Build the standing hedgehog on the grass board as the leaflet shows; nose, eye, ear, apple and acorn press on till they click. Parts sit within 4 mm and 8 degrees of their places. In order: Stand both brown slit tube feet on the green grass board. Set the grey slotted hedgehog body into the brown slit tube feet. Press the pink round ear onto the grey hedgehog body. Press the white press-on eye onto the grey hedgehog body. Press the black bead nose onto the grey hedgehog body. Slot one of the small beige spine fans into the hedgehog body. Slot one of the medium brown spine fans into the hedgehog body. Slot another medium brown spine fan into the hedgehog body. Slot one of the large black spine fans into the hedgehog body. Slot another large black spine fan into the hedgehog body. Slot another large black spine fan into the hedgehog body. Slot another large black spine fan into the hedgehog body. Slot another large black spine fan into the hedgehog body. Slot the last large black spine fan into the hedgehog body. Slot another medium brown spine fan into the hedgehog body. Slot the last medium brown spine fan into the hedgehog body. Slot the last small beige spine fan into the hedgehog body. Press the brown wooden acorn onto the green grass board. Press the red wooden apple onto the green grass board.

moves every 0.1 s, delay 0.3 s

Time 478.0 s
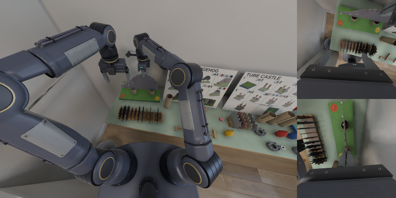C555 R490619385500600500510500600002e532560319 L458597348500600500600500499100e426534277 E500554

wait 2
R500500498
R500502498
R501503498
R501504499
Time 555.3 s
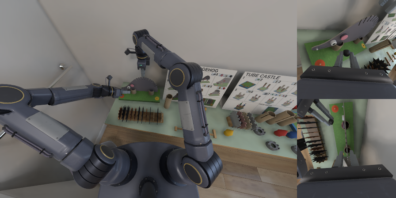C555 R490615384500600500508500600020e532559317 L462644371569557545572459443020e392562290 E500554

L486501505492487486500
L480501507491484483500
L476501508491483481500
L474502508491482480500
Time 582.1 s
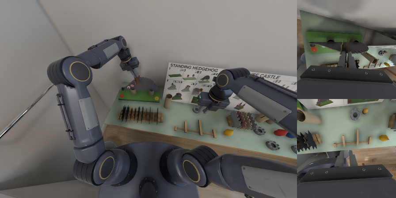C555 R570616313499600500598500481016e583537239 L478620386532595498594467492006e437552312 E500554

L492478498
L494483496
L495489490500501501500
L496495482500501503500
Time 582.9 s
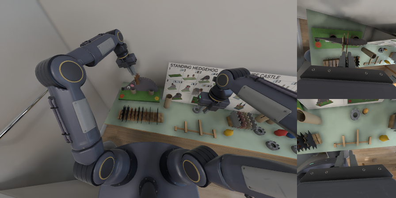C555 R570616313499600500598500481016e583537239 L474612380530595498595470492006e436548307 E500554

L498502481500500503500
L496505473500500504500
L494512462500500506500
L493521453500500508500
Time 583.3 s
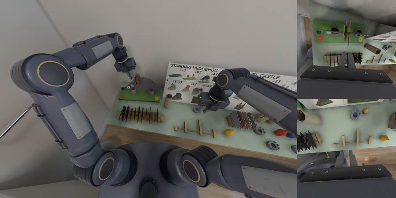C555 R570616313499600500598500481016e583537239 L473612370525597499597475491006e434542298 E500554

L492530450500500509500
L493537450501500510500
L494540454501500509500
L494541459500501508500
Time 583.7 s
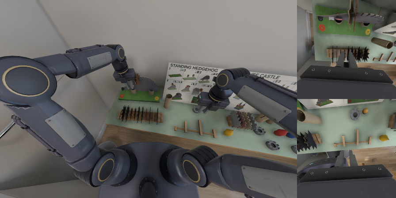C555 R570616313499600500598500481016e583537239 L471619353515599499599485491013e431537288 E500554

L495536471500500506500
L498529484500500503500
L499518494
L499507498
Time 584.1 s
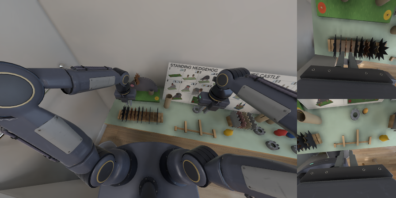C555 R570616313499600500598500481016e583536239 L468637335502600500600498491013e431534281 E500554

L499501499
hold
hold
L500510499
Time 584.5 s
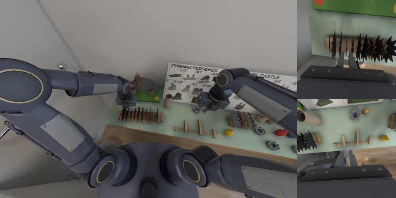C555 R570616313499600500598500481016e583536239 L468644332500600500600500491013e433534283 E500554

L500520500
L500523500500499501500
L500520500500499501487
L500512499500500500500
hold
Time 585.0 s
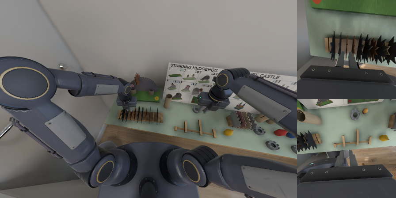C555 R570616313499600500598500481016e583537239 L468648333500600500600500491013e434535287 E500554

hold
hold
L500499500
L500497500
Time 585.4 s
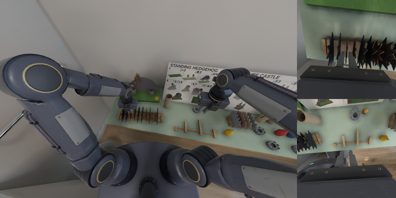C555 R570616313499600500598500481016e583537239 L468654333500600500600500492013e436537291 E500554

L500486499
L500472499
L500459499
L500451500
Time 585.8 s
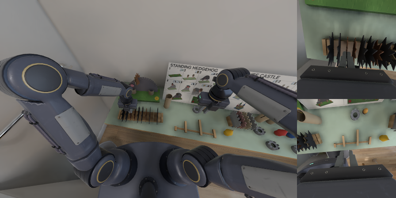C555 R570616313499600500598500481016e583537239 L468654333500600500600500492002e436537291 E500554

L501445501500500499500
L502443504499500498500
L503440508499500496500
L504442514499501495500
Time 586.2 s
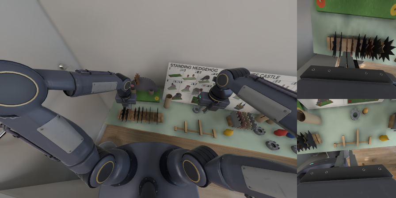C555 R570616313499600500598500481016e583537239 L468637333500600500600500492002e432533280 E500554

L505450529499501495500
L507461544499500494500
L510479555500500494500
L511492561500500495500
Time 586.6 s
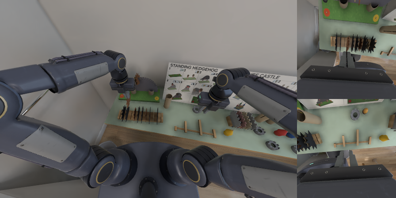C555 R570616313500600500598500481016e583536239 L469611337505600500599495491002e428532272 E500554

L512499564500500495500
L513502562500500495500
L511502550501500496500
L508502539501500497500
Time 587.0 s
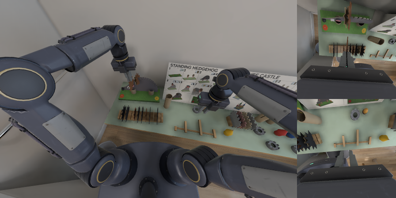C555 R570616313500600500598500481016e583537239 L473600359514599498599486491002e435536288 E500554

L504502523501500498500
L503504512
L503511505501500499500
L503517502500500499500
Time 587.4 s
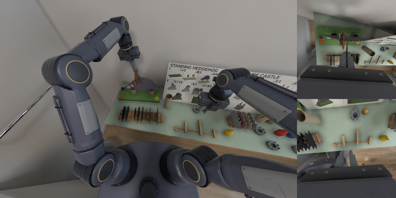C555 R570616313500600500598500481016e583537239 L478600381520598498598480491002e443547308 E500554

L501511500
L500503499
hold
hold
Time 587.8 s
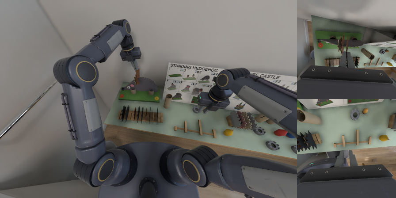C555 R570616313499600500598500481016e583537239 L479605385521598498597479491002e444550311 E500554

L500505500500499500500
L501512500501498500500
L502514500
L503511499
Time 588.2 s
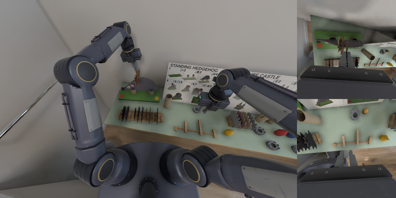C555 R570616313499600500598500481016e583537239 L480606385521598498597479491002e444550312 E500554

L502507499
hold
hold
hold
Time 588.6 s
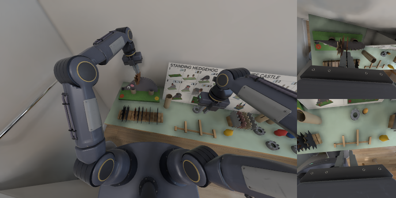C555 R570616313499600500598500481016e583537239 L481612386521598499597479492002e444550312 E500554

L500501499
L501503499
L501504499
L501504499
L501505498
L501505498
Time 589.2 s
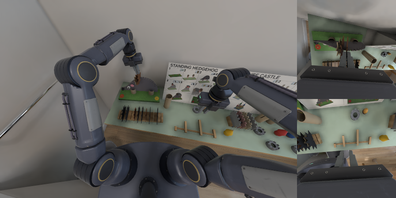C555 R570616313499600500598500481016e583537239 L481613386521598499597479492002e444551312 E500554

L501504499500500500500
L500504499
L500504498
L500504498
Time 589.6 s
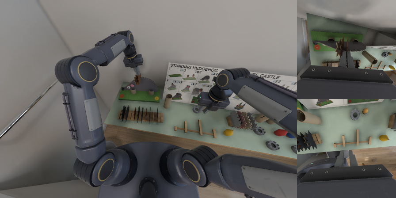C555 R570616313499600500598500481016e583537239 L482615385521598499597479492002e444551312 E500554

L501504498
L501504499
L500502499
L499499499
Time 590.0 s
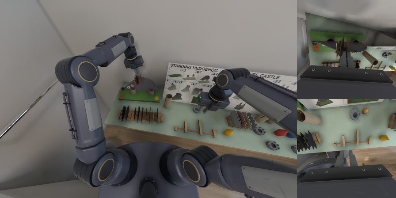C555 R570616313499600500598500481016e583537239 L482617385521598499597479492002e444551312 E500554

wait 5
L500499499500500500514
L500499499500500500507
hold
hold
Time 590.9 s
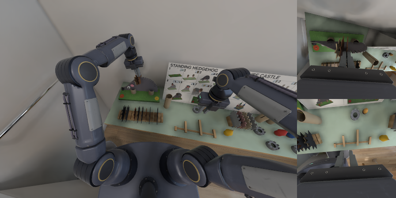C555 R570616313499600500598500481016e583537239 L482618385521598499597479492002e444551312 E500554

hold
hold
L499497499
L497486500
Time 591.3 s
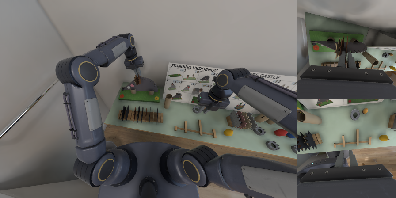C555 R570616313499600500598500481016e583537239 L482618385521598499597479492007e444551312 E500554

L495477499
L494479496
L494488491500500501500
L491494484501500502500
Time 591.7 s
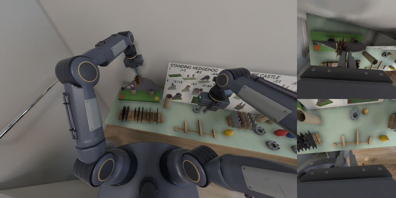C555 R570616313499600500598500481016e583537239 L481614385521598499597479492007e444551312 E500554

L488499476502500502500
L486500472502500502500
L486499472502500502505
L489499478501500502500
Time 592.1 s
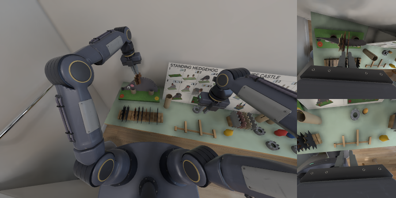C555 R570616313499600500598500481016e583537239 L478610381519598500598481492007e442547308 E500554

L491500482501500502500
L488504477502500503500
L483510467503499503500
L477520458503499504500
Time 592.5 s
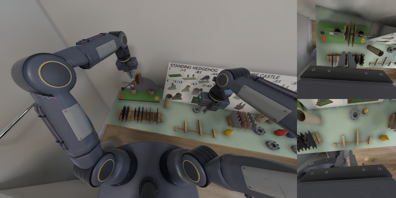C555 R570616313499600500598500481016e583537239 L473610370516599503598484492009e437540297 E500554

L475530453503500505500
L477536455504500506500
L480539459504499506500
L482540462503499505500
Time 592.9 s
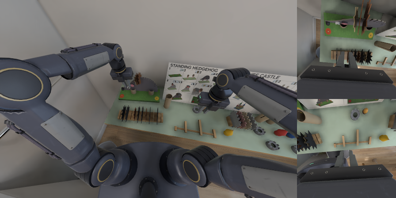C555 R570616313499600500598501481016e583537239 L465617355511599507599490492012e431535284 E500554

L484538468503500504500
L490532479
L496525490500500501500
L499512497
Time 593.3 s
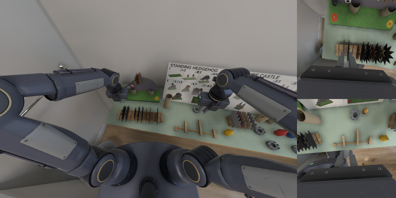C555 R570616313499600500598500481016e583536239 L457634338503599513600498492012e426533273 E500554

hold
hold
hold
L499509499
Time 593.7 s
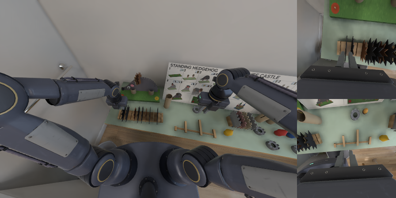C555 R570616313499600500598500481016e583537239 L455643334501599514600500492012e427533274 E500554

L498517498
L498519498
L498515498501501500487
L499508498
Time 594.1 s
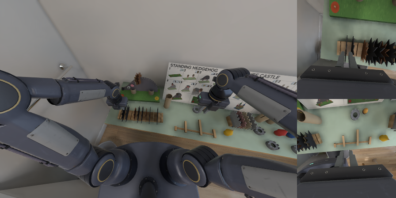C555 R570616313500600500598500481016e583536239 L455646334501599514600500492012e427533276 E500554

L500502498
hold
L500498499
L500488499
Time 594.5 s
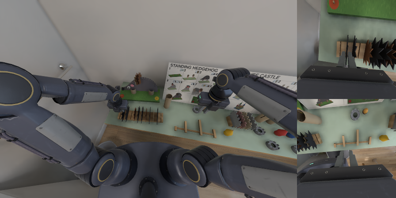C555 R570616313500600500598500481016e583537239 L454651334501599514600500492002e429534280 E500554

L500475499
L499463500
L500455501
L504452505
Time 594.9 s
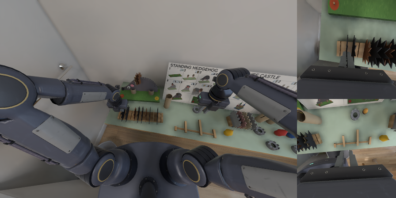C555 R570616313499600500598500481016e583537239 L454648333501599514600500492001e428534278 E500554

L507451510
L512451518499500499500
L516450524
L518450529500500498500
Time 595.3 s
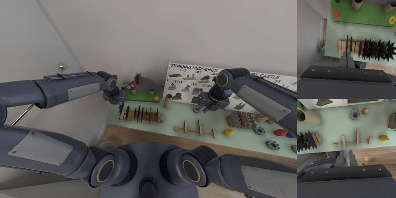C555 R570616313500600500598500481016e583536239 L455628335501599515600500492001e424532266 E500554

L518450531500500498500
L519453532500500498500
L521457534500500498500
L523464538500500498500
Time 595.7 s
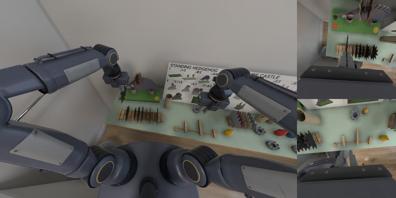C555 R570616313500600500598500481016e583537239 L462606346504599514600497492001e426532268 E500554

L524473538
L520485531501500499500
L514494523501500498500
L509499517
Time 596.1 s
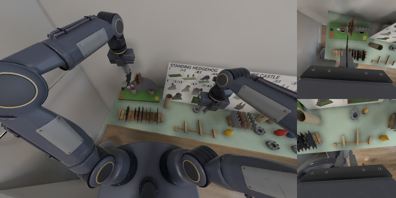C555 R570616313500600500598500481016e583537239 L471589362506599513600495492001e433534281 E500554

L508501516
L514504523
L519510530500499499500
L517524528500500498500
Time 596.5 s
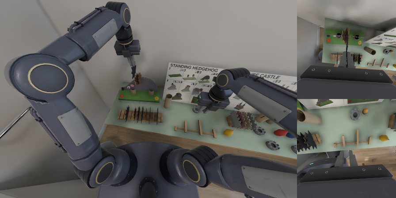C555 R570616313500600500598500481016e583537239 L477586372508599514599493492001e440537292 E500554

L512535520
L507533509501500499500
L504524502
L501512499
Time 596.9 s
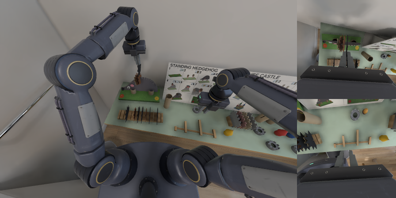C555 R569616313499600500598500481016e583537239 L484594383510599513599491492001e447543303 E500554

hold
hold
L499499499
hold
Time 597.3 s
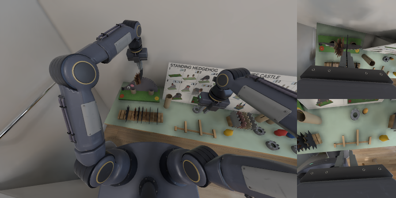C555 R570616313499600500598500481016e583537239 L486603385510599514599491492001e448545306 E500554

hold
L500506499
L500513498
L500515498
L500512498
L500507499
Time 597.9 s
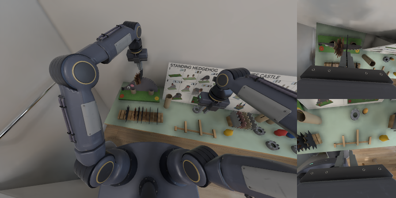C555 R570616313499600500598500481016e583537239 L486604385510599513599491492001e448545306 E500554

hold
hold
hold
L499500498
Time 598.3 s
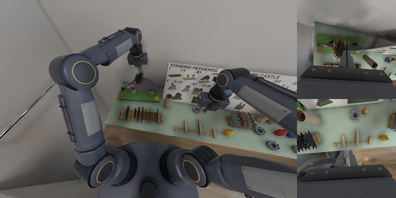C555 R570616313499600500598500481016e583537239 L486609385510599514599491492001e447545306 E500554

L499502498
L500503499
L500504499
L500504499
L500503499
L500504499
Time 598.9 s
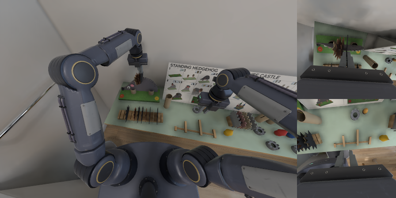C555 R570616313499600500598500481016e583537239 L486610385510599514599491492001e447545306 E500554

L500504499
L500504499
L500504499
L500504499
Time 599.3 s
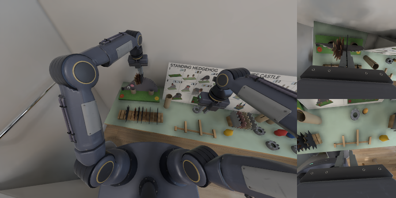C555 R570616313499600500598500481016e583537239 L487612385510599514599491492001e447546306 E500554

L500504499
L500503499500500499500
L499499499500500500500
L500499499500500500500
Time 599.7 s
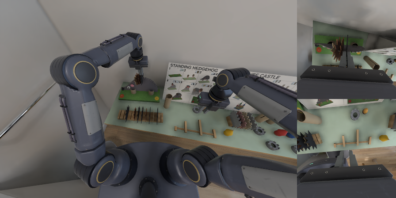C555 R570616313499600500598500481016e583537239 L487614385510599514599491492001e447546307 E500554

hold
hold
hold
hold
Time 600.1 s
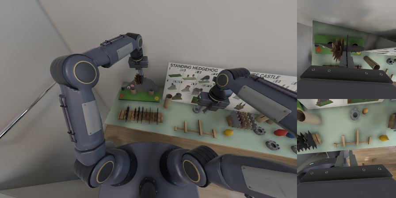C555 R570616313499600500598500481016e583537239 L487615385510599514599491492001e447546307 E500554

L500499498500500500514
L500499498500500500507
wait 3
L498492498
L497479496
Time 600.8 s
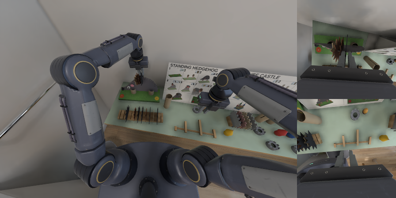C555 R570616313499600500598500481016e583537239 L487615385510599514599491492007e447546307 E500554

L497476494
L496482492
L492491487
L489495480
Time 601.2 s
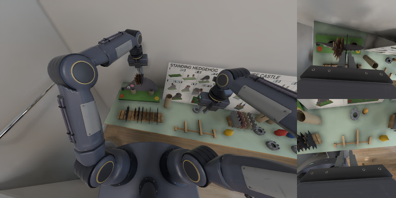C555 R570616313499600500598500481016e583537239 L486609384510599514599491492007e447545306 E500554

L487498475500500501500
L486499473500500502506
L488500476
L490500481
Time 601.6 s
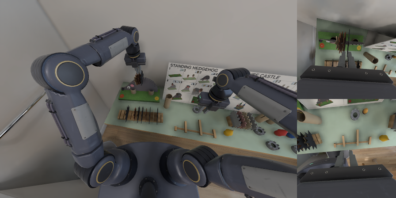C555 R570616313499600500598500481016e583537239 L483606377510599514599491492007e444541300 E500554

L489503479500500501500
L484509470500500502500
L481519460
L479529454500500502500
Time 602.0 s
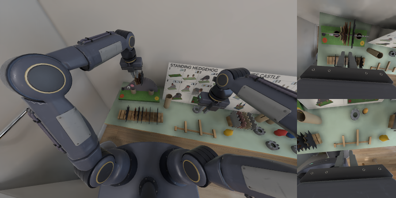C555 R570616313499600500598500481016e583537239 L478606368508599514599493492013e439537291 E500554

L477538454499500503500
L478544457499500503500
L479546463
L481545466500500502500
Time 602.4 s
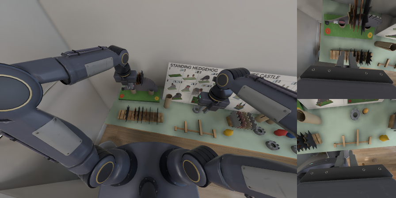C555 R570616313499600500598501481016e583537239 L470616351505599514600496492013e432533279 E500554

L486540474
L494531486500501501500
L498520494
hold
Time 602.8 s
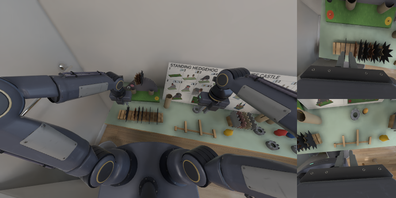C555 R570616313499600500598500481016e583536239 L462636335502599514600499492013e428532273 E500554

L500500499
hold
hold
L501505499
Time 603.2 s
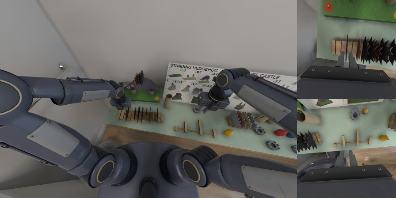C555 R570616313499600500598500481016e583537239 L461643333501599514600500491013e429533276 E500554

L501513499500499500500
L501518498
L501518498500499500487
L500512498
L500504499
